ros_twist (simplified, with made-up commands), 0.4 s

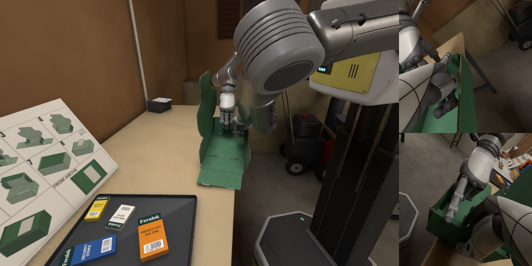R 369 -275 900, -2 -4 -100, 38 93 -4, 27, tips 16 33 133, 25 76 135, 6 77 135, -11 75 132. L 348 -151 876, -2 -6 -100, 11 99 -6, 0, tips 30 -104 101, 33 -170 77, 6 -37 82, -10 -34 77. Camera 636 527 1263, -14 -89 -43, -98 17 -4

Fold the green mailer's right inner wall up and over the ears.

right_twist: {linear: {x: -0.001, y: -0.003, z: -0.004}, angular: {x: 0.00, y: 0.00, z: 0.00}}
right_gripper: {position: 0.007}
right_thumb: {thumb_x: 0.001, thumb_y: 0.012, thumb_z: -0.003}
right_index: {index_x: -0.002, index_y: -0.010, index_z: 0.000}
right_middle: {middle_x: 0.000, middle_y: -0.005, middle_z: -0.001}
right_ring: {ring_x: 0.000, ring_y: 0.000, ring_z: 0.000}
left_twist: {linear: {x: -0.002, y: 0.001, z: -0.003}, angular: {x: 0.00, y: 0.00, z: 0.00}}
left_gripper: {position: 0.000}
left_thumb: {thumb_x: 0.000, thumb_y: 0.000, thumb_z: 0.000}
left_index: {index_x: 0.000, index_y: 0.000, index_z: 0.000}
left_middle: {middle_x: 0.000, middle_y: 0.000, middle_z: 0.000}
left_ring: {ring_x: 0.000, ring_y: 0.000, ring_z: 0.000}
